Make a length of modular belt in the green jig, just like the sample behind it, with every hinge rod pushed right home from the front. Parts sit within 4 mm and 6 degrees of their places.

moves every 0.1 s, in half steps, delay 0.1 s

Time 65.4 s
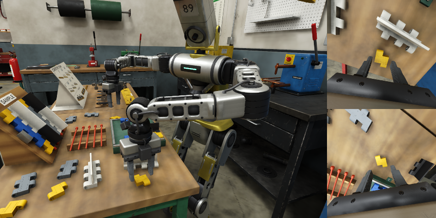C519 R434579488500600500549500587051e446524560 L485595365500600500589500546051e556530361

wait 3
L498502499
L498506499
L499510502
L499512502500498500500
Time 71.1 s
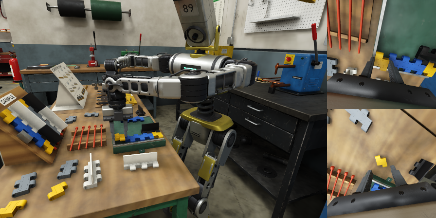C519 R434579488500600500549500587051e446524560 L457587414500600500595500531038e522528385

L500506500
L500506500
L500500500
hold
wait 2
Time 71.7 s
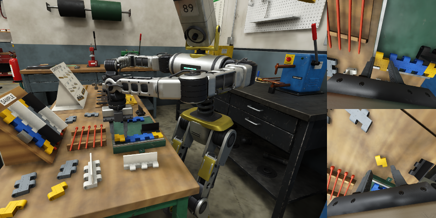C519 R434579488500600500549500587051e446524560 L457588414500600500595500531038e523528385

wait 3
L502500501
hold
L502500501
L502500501
L502502501
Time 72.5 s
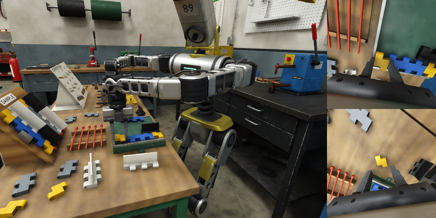C519 R434579488500600500549500587051e446524560 L457588414500600500595500531038e523528385

L500504500
L498504499
L498504499
hold
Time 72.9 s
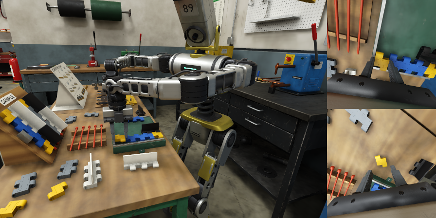C519 R434579488500600500549500587051e446524560 L457589414500600500595500531038e523528385

hold
hold
L500500500500500500514
L500500500500500500508
hold
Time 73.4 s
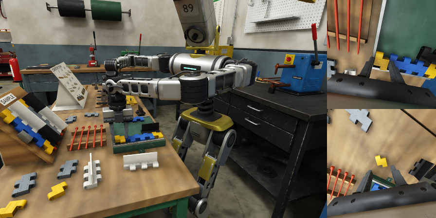C519 R434579488500600500549500587051e446524560 L457589414500600500595500531052e523528385

hold
hold
hold
L498486499
L499472497
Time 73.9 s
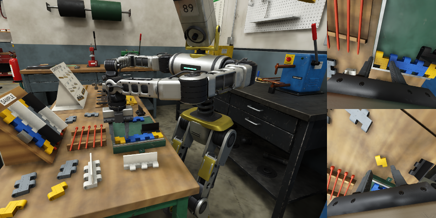C519 R434579488500600500549500587051e446524560 L457588414500600500595500531046e523528385

L499458497500498500500
L502450495500494500500
L508458486500484500500
L516476479500472500500
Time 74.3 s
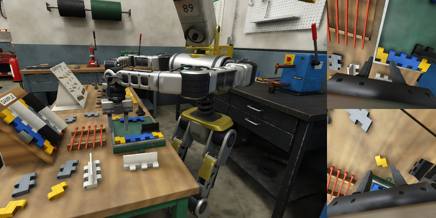C519 R434579489500600500549500587051e446524560 L458578412500600500593500537046e524524383

L519488478500468500500
L521496479500468500500
L520500480500468500500
L520502480500466500478e520494480
